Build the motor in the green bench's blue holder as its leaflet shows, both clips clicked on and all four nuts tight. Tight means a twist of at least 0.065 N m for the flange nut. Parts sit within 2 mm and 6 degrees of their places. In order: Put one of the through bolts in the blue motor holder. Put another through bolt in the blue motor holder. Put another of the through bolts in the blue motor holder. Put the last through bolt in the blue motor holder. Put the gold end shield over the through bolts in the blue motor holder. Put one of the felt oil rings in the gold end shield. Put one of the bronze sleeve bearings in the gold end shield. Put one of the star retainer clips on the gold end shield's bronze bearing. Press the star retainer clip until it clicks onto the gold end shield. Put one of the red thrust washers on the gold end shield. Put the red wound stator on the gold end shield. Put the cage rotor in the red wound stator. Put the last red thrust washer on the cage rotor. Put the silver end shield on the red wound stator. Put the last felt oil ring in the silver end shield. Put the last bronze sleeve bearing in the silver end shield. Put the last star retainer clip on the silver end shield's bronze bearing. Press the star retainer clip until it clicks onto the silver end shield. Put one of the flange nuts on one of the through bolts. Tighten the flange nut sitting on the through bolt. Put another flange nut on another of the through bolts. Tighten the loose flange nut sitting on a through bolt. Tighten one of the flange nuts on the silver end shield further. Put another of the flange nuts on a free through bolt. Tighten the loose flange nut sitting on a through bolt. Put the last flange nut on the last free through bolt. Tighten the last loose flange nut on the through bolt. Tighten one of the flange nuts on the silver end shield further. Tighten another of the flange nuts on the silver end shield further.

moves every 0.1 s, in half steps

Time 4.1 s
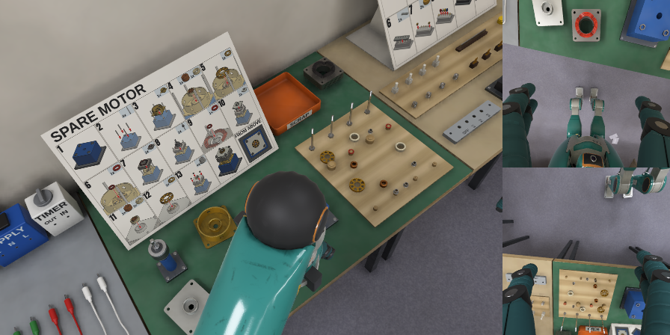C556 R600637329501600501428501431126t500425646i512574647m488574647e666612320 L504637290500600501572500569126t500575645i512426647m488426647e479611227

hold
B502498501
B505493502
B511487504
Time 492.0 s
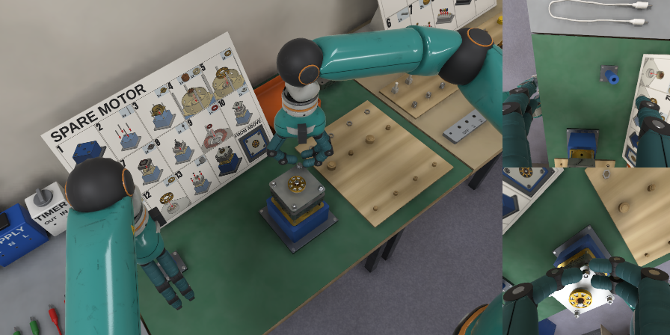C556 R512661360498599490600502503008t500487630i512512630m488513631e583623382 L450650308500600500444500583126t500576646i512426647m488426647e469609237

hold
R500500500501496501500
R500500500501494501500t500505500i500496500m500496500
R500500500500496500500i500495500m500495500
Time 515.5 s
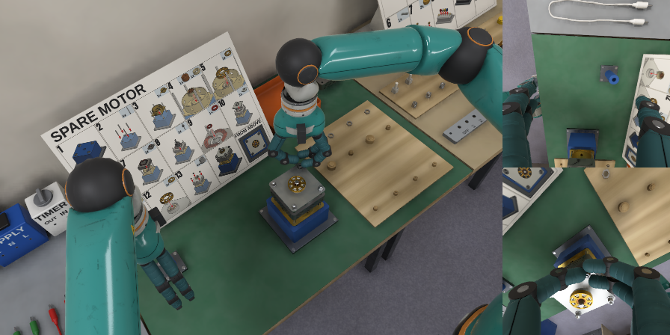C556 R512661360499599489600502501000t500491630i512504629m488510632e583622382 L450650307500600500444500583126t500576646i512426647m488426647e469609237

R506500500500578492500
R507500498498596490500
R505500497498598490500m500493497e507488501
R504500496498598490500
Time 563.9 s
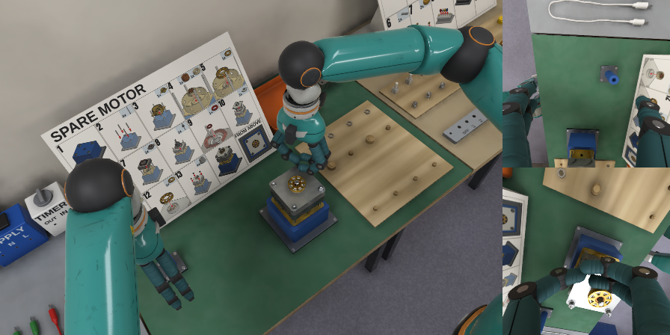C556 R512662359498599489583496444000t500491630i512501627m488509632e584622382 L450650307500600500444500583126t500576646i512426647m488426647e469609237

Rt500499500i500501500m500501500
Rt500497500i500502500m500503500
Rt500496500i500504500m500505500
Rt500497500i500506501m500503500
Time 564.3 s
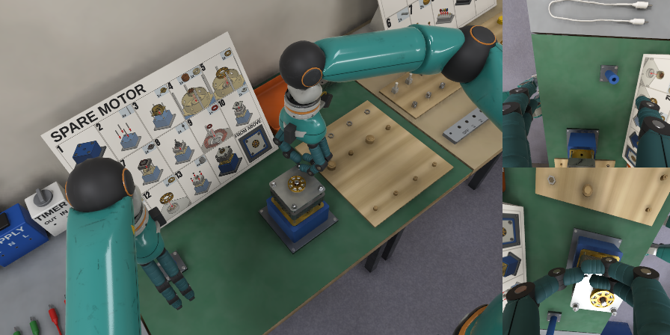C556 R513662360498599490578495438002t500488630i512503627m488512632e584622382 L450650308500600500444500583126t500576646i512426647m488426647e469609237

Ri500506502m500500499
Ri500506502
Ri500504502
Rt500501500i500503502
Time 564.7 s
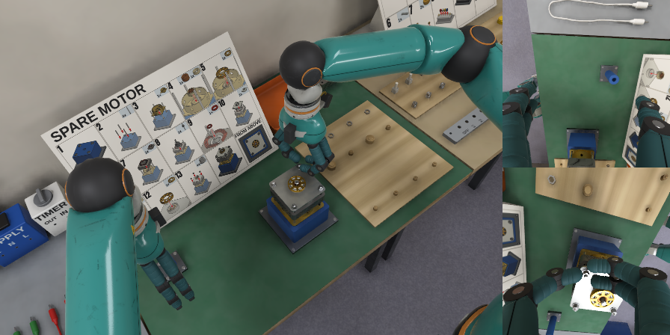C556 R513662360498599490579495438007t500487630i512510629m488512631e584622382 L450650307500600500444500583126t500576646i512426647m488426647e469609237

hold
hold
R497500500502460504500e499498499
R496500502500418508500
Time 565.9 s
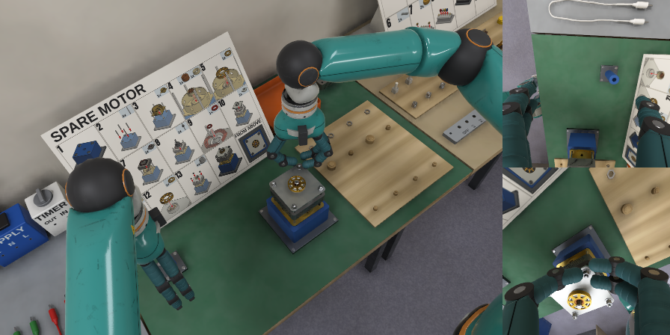C556 R511662360498599490600503508006t500488630i512511630m488512631e583623382 L450651308500600500444500583126t500576646i512426647m488426647e469609237

hold
Rt500505500i500495501m500495500
hold
Rt500505500i500495500m500495500
Rt500500499i500499499m500499499
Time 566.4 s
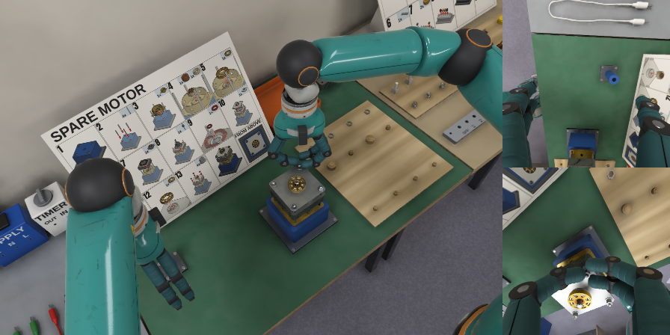C556 R511662360498599490600503508001t500490631i512507631m488509632e583623382 L450650307500600500444500583126t500576646i512426647m488426647e469609237

R500502500499512499500t500507494i500495496m500493495
R503502500500530497500t500514489i500490493m500488492
R503500500500544494500t500518485i500487491m500484489
R503500500500550494500
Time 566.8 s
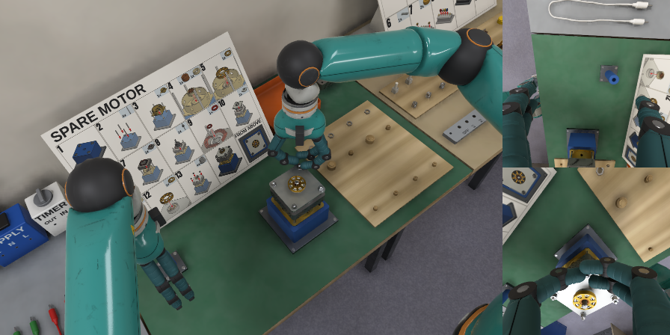C556 R512662360498599490599501489000t500491630i512500626m488510631e583623382 L450650307500600500444500583126t500576646i512426647m488426647e469609237

R503500500500550494500t500519486m500482489
R504500498498550496500i500493496
R504500498498538496500
R503500500500518497500i500492495m500480487
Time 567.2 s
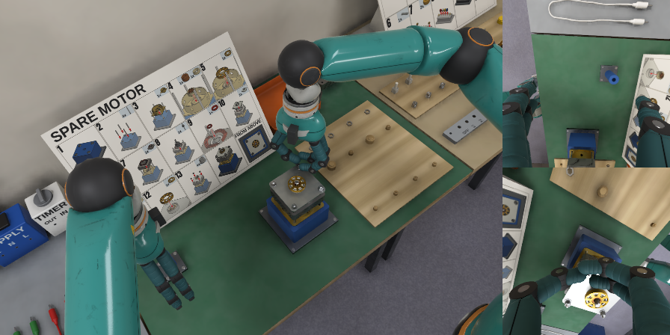C556 R512662360498599489590497456000t500492630i512499627m488510632e583623382 L450650308500600500444500583126t500576646i512426647m488426647e469609237

hold
hold
Rt500515490i500494496m500484491
Rt500505497i500498499m500494498
Rt500499500i500501500m500501500
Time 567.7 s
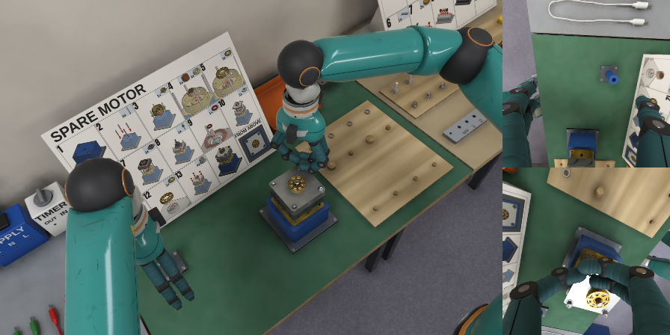C556 R512662360498599490589497454000t500492630i512499627m488510632e583622382 L450650307500600500444500583126t500576646i512426647m488426647e469609237

Rt500498500i500502500m500502500
Rt500496500i500504500m500504500
Rt500496499i500509501m500503499
Ri500509502m500500499
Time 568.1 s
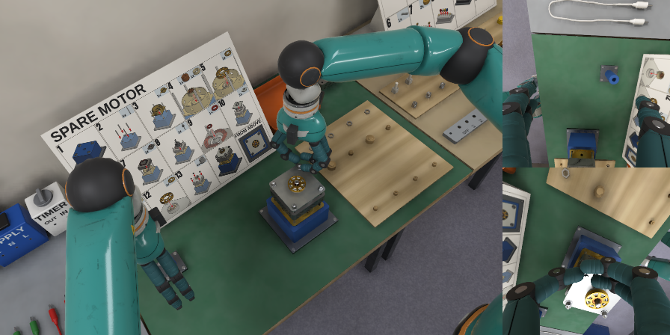C556 R512662360498599490589497454003t500488630i512503628m488513632e583623382 L450650308500600500444500583126t500576646i512426647m488426647e469609237

Rt500499499i500507502
Ri500504502
hold
Ri500502501
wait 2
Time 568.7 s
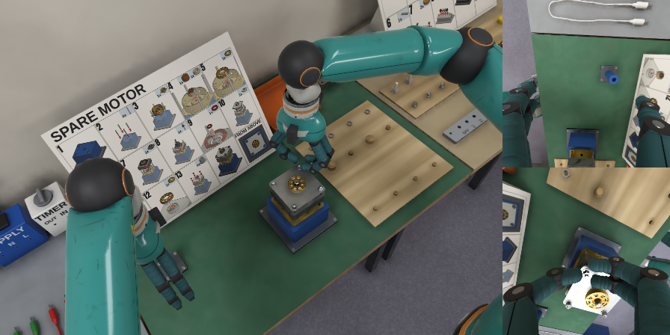C556 R512662360498599490589497454007t500487629i512511630m488512631e583623382 L450650307500600500444500583126t500576646i512426647m488426647e469609237

R500500500500484503500
R500500500500470503500e504496501
R500500500500478503500
hold
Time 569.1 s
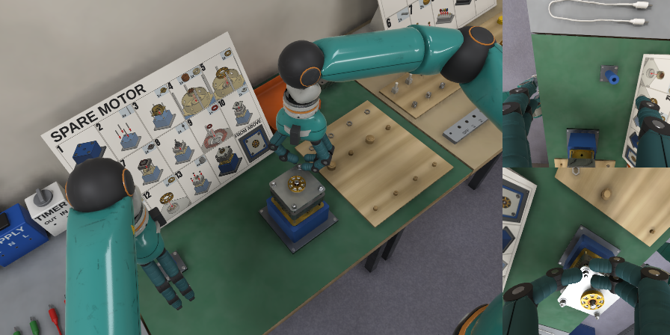C556 R512662360498599490594498467007t500487629i512511630m488512631e584622382 L450651307500600500444500583126t500576646i512426647m488426647e469609237

hold
hold
R501502501
R500502503500498500500t500504500i500496500m500495499
Rt500505500i500495500
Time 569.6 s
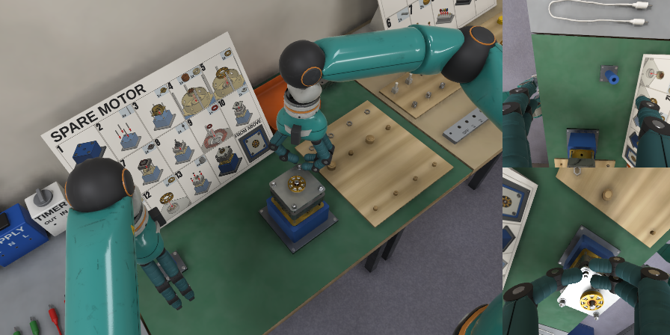C556 R512662360498599490595499468006t500488629i512511630m488511631e584622383 L450650307500600500444500583126t500576646i512426647m488426647e469609237

Rt500505500m500495500
Rt500499500i500495500m500499500
Rt500506495i500496497m500494496
Rt500512490i500492494m500489492
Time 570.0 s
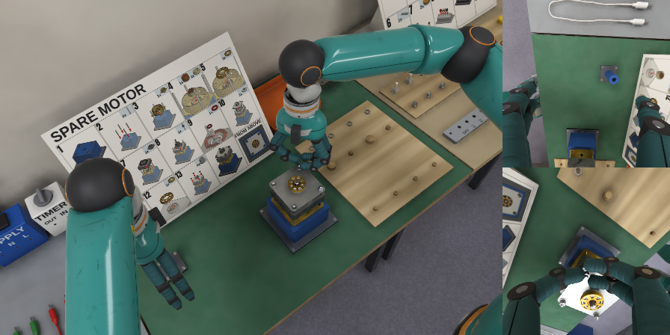C556 R512662360498599490595499468000t500490629i512505630m488509631e584622382 L450650307500600500444500583126t500576646i512426647m488426647e469609237

R501500499500504497500t500518486i500489491m500484489
R501500499500520497500t500517487i500491494
R503500497498540496500t500518487i500493496m500482489
R504500498498548496500i500493496
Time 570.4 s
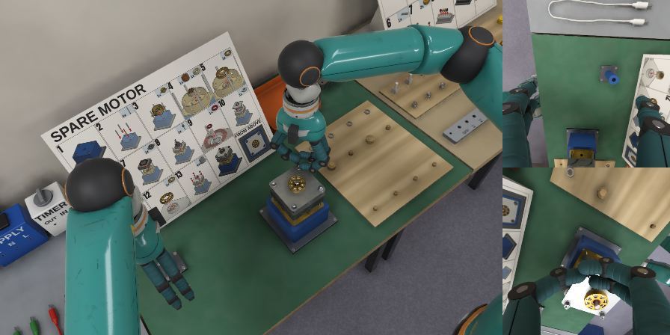C556 R512662360498599489589497454000t500491629i512500626m488510631e584622382 L450650308500600500444500583126t500576646i512426647m488426647e469609237

R504500498500550494500m500481488
R503500497500550494500i500492495m500481488
R496498499500548497500t500512491m500484490
R494498500500530497500i500491496
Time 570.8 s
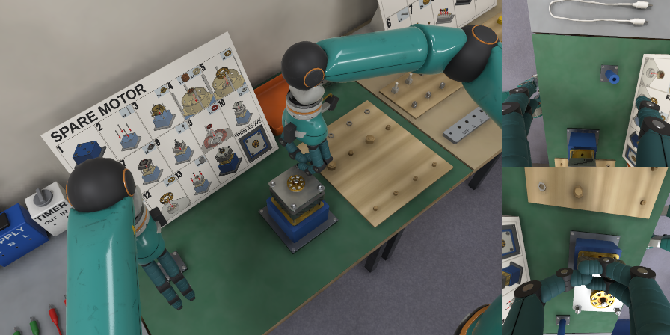C556 R514662359498599490567493426000t500498626i512500626m488504629e585622383 L451650307500600500444500583126t500576646i512426647m488426647e469609237

R495500503500512500500t500512491
Rt500512491i500490496m500487492
Rt500512491
hold
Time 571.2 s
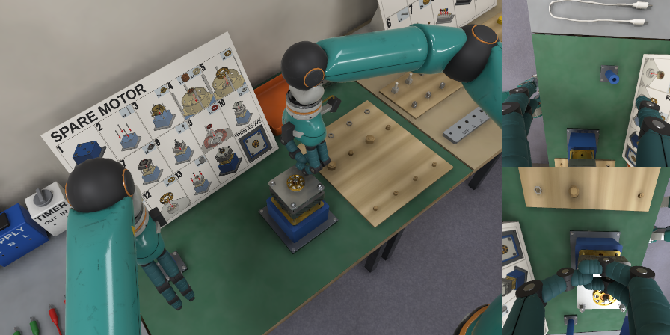C556 R513662359498599490563493423000t500499626i512499627m488503629e584622383 L450650307500600500444500583126t500576646i512426647m488426647e469609237

Rt500508494i500495498m500491494
Rt500498499i500504501m500500498
Rt500490503i500511504m500507501
Rt500489503i500511504m500508501
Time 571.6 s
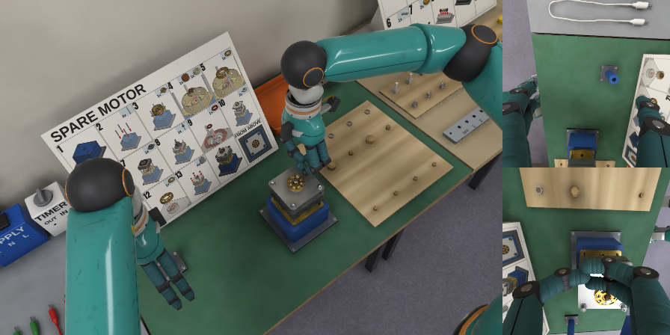C556 R513662360498599490563493423000t500494628i512505628m488506629e584622383 L450650307500600500444500583126t500576646i512426647m488426647e469609237

hold
Rm500505501
Rt500496502
Rt500499500
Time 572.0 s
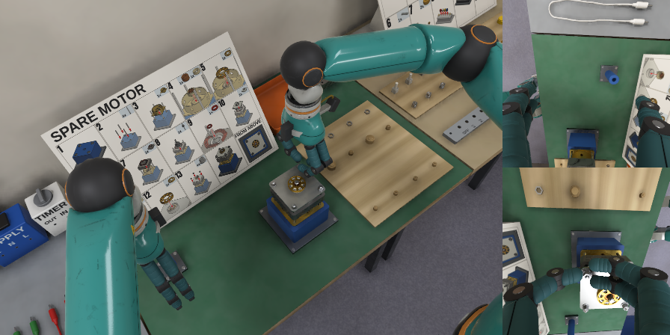C556 R513662360498599490563493423007t500487629i512511631m488512631e584622383 L450650307500600500444500583126t500576646i512426647m488426647e469609237

Rm500500501
Rm500499500
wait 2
R500498500500466503500e497498500
R497498500500436506500
R497498500502452504500
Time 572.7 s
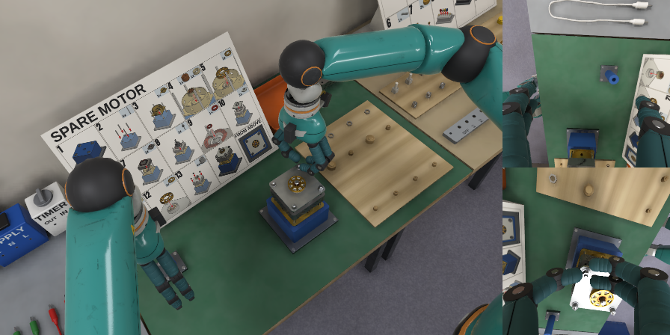C556 R512662360498599489582495444007t500487629i512511631m488511631e584622382 L450650307500600500444500583126t500576646i512426647m488426647e469609237

R500502500501482501500
R500500500
hold
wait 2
R500498503499500501500t500504500i500496500m500496500
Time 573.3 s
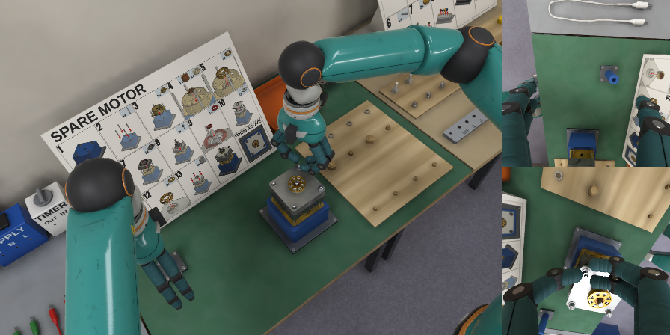C556 R512662360499599490584496446007t500487629i512511631m488511631e584622382 L450650307500600500444500583126t500576646i512426647m488426647e469609237

Rt500505500i500495500m500495500
R500500500i500495500m500495500
Rt500499500i500498500m500499500
Rt500506496i500495497m500494496
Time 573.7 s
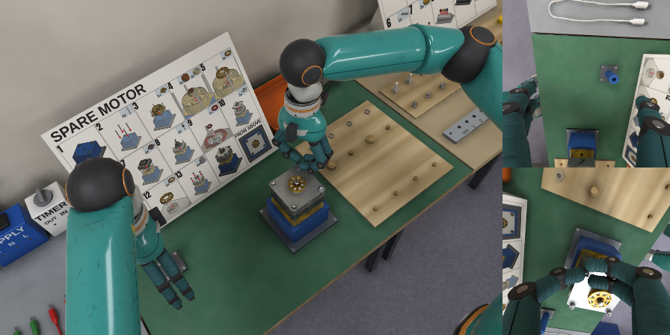C556 R513662360498599489584496446001t500490630i512507631m488509632e584622383 L450650308500600500444500583126t500576646i512426647m488426647e469609237

Rt500512491i500491493m500489492
R499500499500504500500t500517486i500487490m500484489
R500500497500520497500t500516487i500491493
R497500500500540497500t500511492i500490495m500484490e503490500
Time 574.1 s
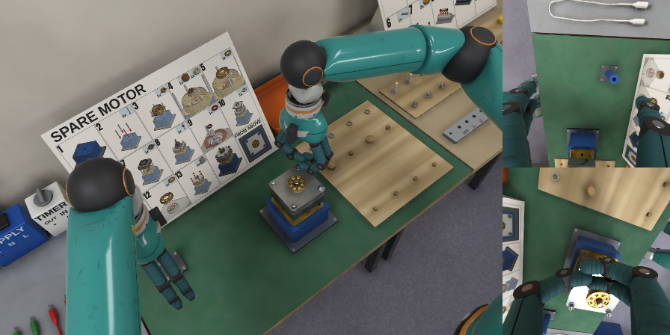C556 R513662359498599489581495441000t500498624i512501626m488506630e584622383 L451650307500600500444500583126t500576646i512426647m488426647e469609237

R497498500498550496500t500510494i500491496m500485491
R497498500500550494500i500490496
R499500501500550494500t500510493i500490495
R497500503498548496500t500511493i500489495m500485491
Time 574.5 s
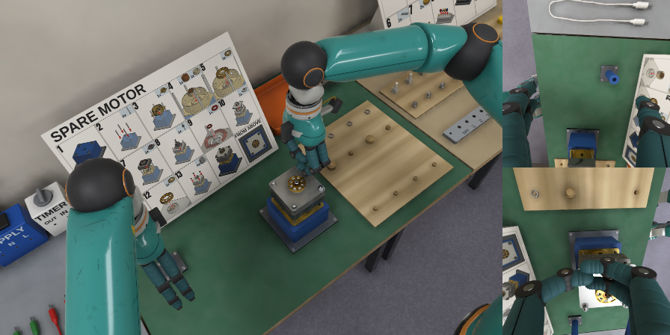C556 R513662359498599490555492417000t500499625i512501627m488505630e585621383 L450650307500600500444500583126t500576646i512426647m488426647e469608237

R497502503500532497500i500489494
Rt500511492
Ri500488493m500484490
Rt500511491
Rt500511492
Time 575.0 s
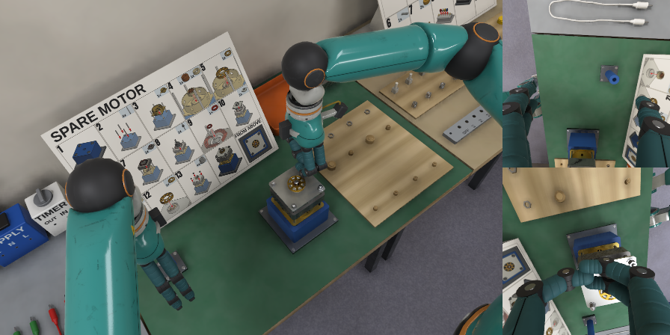C556 R513662359498599490543492410000t500500625i512500628m488504630e585621383 L450650307500600500444500583126t500576646i512426647m488426647e469608237

Rt500507495i500493496m500489493
Rt500497500i500503500m500498497
Rt500489504i500511503m500506500
Rt500488504i500511503m500507501
Rt500491503
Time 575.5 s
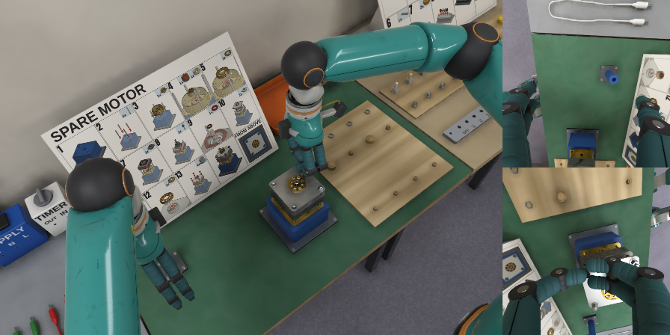C556 R513662359498599490543492410002t500490629i512509630m488509630e585621383 L450650308500600500444500583126t500576646i512426647m488426647e469608237

Rt500495502i500504501
Rm500503500
hold
R500500500m500502500
hold
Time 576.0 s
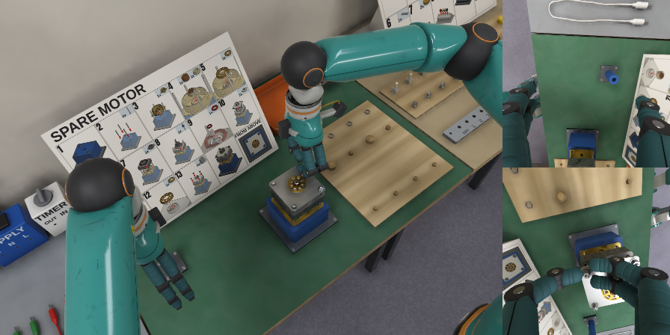C556 R513662359498599490543492410007t500487630i512511631m488512630e585621383 L450650307500600500444500583126t500576646i512426647m488426647e469608237

Rm500499500
Rm500499500
R500500500500496500500
R499500501500462503500e500500497
R496500502500424508500
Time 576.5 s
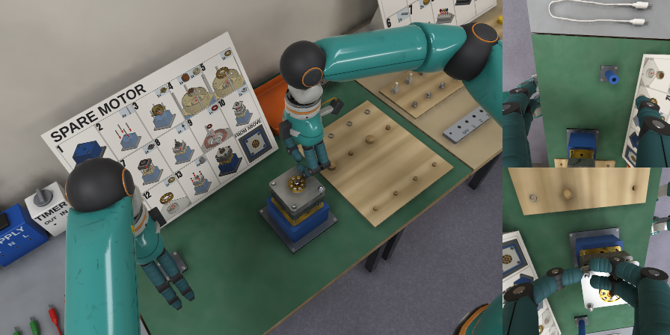C556 R513662359498599490560493420007t500487630i512511631m488511630e584621382 L450650307500600500444500583126t500576646i512426647m488426647e469608237

R496500502501404511500
R497502503502406510500e494506500
R497502503502438507500
R499500501500476503500
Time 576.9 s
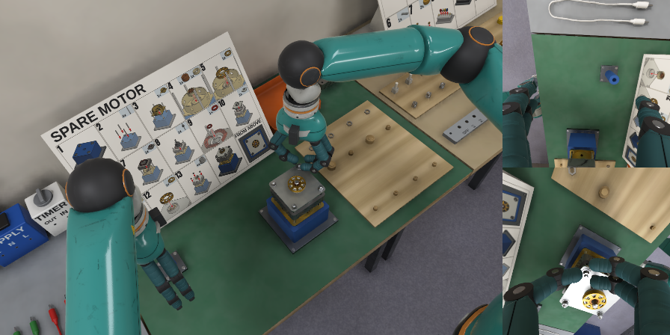C556 R512662360498599489593498463007t500487630i512511631m488511630e584622382 L450650307500600500444500583126t500576646i512426647m488426647e469609237

hold
R500500500
Rt500504500i500496500m500497501
Rt500505500i500495500m500495501
Rt500505500i500495500m500495500
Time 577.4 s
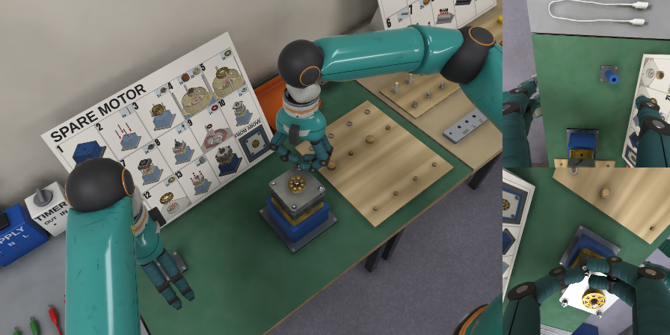C556 R512662360498599489593498463001t500490630i512508631m488509632e584622382 L450650307500600500444500583126t500576646i512426647m488426647e469609237

Rt500502500i500495500m500495500
Rt500506495i500496497m500494496
Rt500513490i500492494m500489492
Rt500518484i500488490m500484487
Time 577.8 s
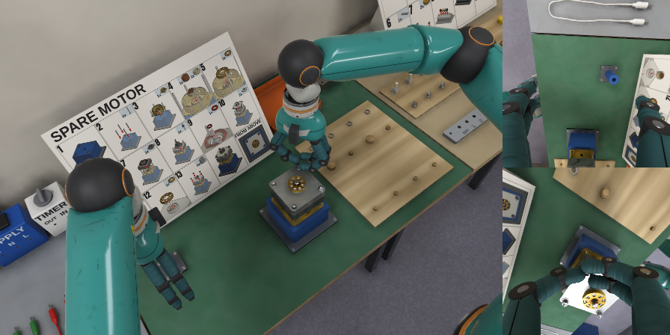C556 R512662360498599489593498463000t500491630i512501627m488510632e584622382 L450650307500600500444500583126t500576646i512426647m488426647e469609237

Rt500518485i500491493m500483488
Rt500519486i500492495m500481488
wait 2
R504500498500520497500t500519485i500492495m500480487
R504500498500542494500
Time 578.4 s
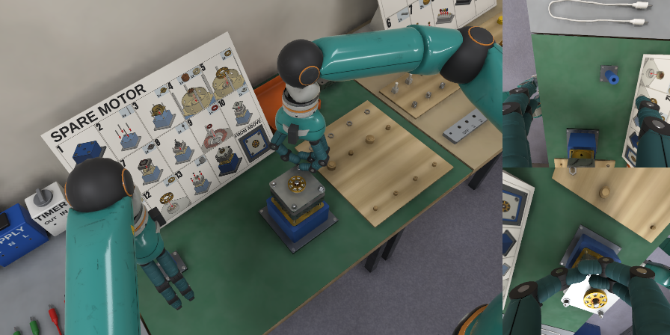C556 R512662360498599489591497458000t500492630i512499627m488510632e583622382 L450650308500600500444500583126t500576646i512426647m488426647e469609237

R505500497500550494500
R505500497500548494500
R504500498500530497500
hold
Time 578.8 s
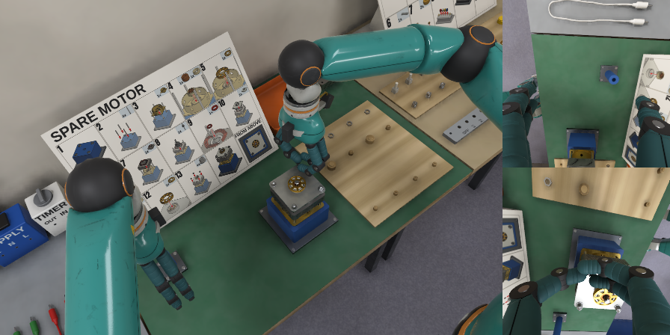C556 R512662360498599489574494432000t500492630i512499627m488510632e584622382 L450651308500600500444500583126t500576646i512426647m488426647e469609237

Rm500478486
R501500499500502500500
hold
hold
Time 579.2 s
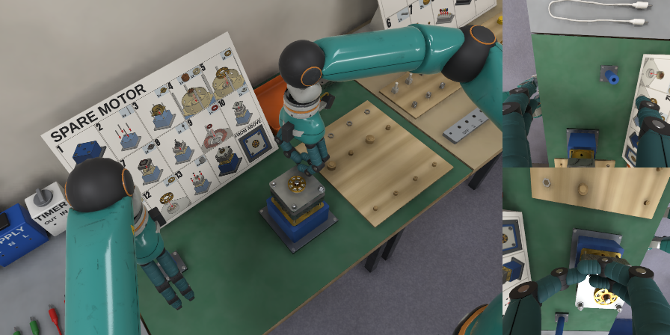C556 R512662360498599489573494432000t500492630i512499627m488510633e584622382 L450650308500600500444500583126t500576646i512426647m488426647e469609237

Rt500515490i500494496m500483490
Rt500505497i500498499m500494497
Rt500499500i500501500m500501500
Rt500498500i500502500m500502500
Rt500496500i500504500m500504500
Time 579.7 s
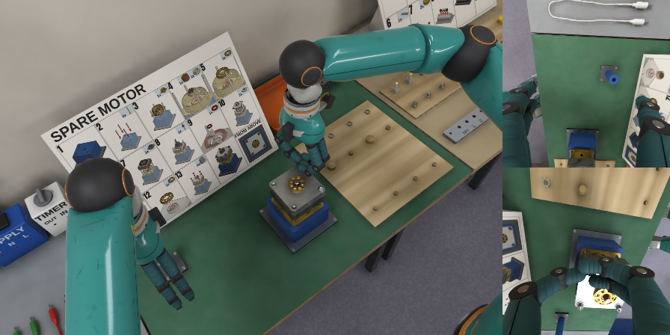C556 R512662360498599489573494431000t500491630i512500628m488510632e584622382 L450650307500600500444500583126t500576646i512426647m488426647e469609237

Ri500509501
Rt500497499i500509502m500501499
Rt500499499i500508502m500499498
Ri500505502
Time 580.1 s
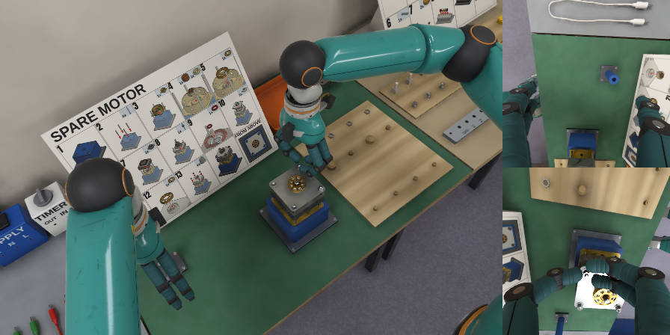C556 R513662359498599489573494431006t500487630i512509629m488513632e584622382 L450650307500600500444500583126t500576646i512426647m488426647e469609237

Rm500499499
hold
hold
R500502500501480501500
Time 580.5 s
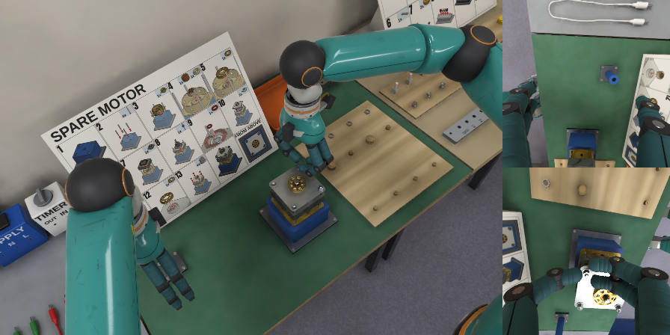C556 R513662360498599490574494433007t500487630i512511630m488512631e584622382 L450650307500600500444500583126t500576646i512426647m488426647e469609237

R499502501502462504500
R499500501500470503500e497498500
hold
hold
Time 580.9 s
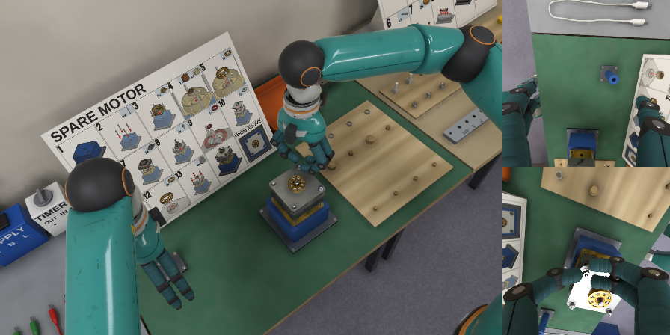C556 R512662360498599490584496446007t500487630i512511630m488512631e584622382 L450650307500600500444500583126t500576646i512426647m488426647e469609237

hold
Rt500505500i500495500m500495500
hold
Rt500505500m500495500
Rt500500499i500501500m500499499
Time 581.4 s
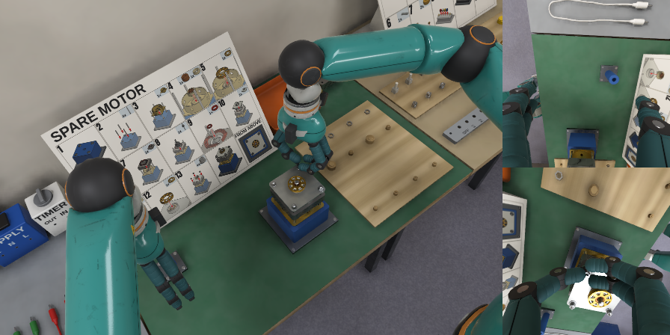C556 R512662360498599490584496446001t500490630i512507630m488509632e584622382 L450650307500600500444500583126t500576646i512426647m488426647e469609237

R501502499501508499500t500506495i500496497m500493496
R501502499500524497500t500513490i500491494m500488492
R501500499500534497500t500518486i500486491m500484489
R501500499498538496500i500490494
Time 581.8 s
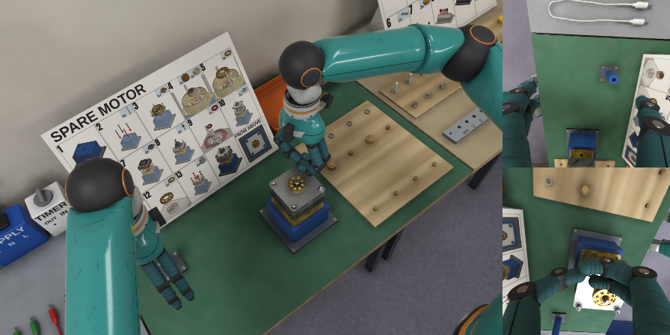C556 R512662360498599490573495432000t500491629i512500626m488510631e584622382 L450650308500600500444500583126t500576646i512426647m488426647e469609237

R503500497498540496500t500518486i500492496m500482488
R503500497498540496500m500481488
R503500497500530497500e501490499
Rt500519486m500480487
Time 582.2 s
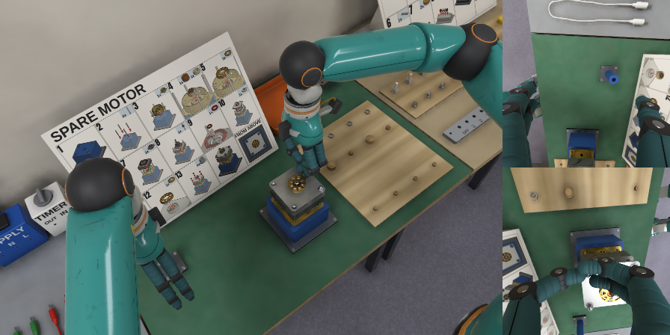C556 R513662359498599490554492416000t500491630i512499626m488511632e584621382 L450650308500600500444500583126t500576646i512426647m488426647e469609237

hold
hold
Rt500510494i500496498m500489494
Rt500499500i500499500m500499500
Rt500498500i500501500m500501500
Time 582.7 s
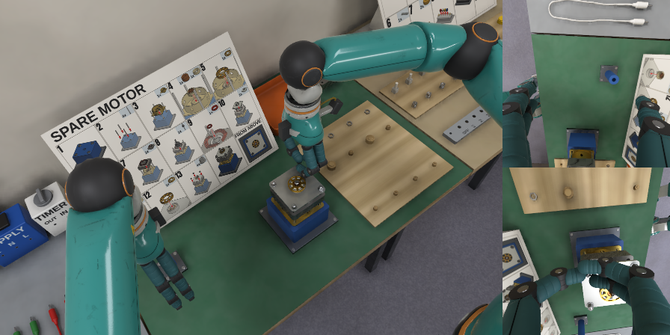C556 R513662359498599490554492416000t500490630i512499627m488510632e584620382 L450650308500600500444500583126t500576646i512426647m488426647e469609237

Rt500497500i500503500m500503500
Rt500497500i500509501m500504500
Ri500510502m500501499
Ri500508503
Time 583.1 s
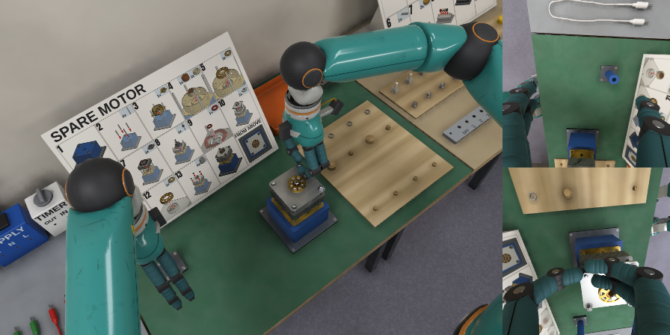C556 R513662359498599490554492416005t500487630i512507628m488513632e584620382 L450650307500600500444500583126t500576646i512426647m488426647e469609237

Rt500500499i500505502
Rm500499499
Ri500502501
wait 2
R503474497500504500500t500499500i500502500m500501500
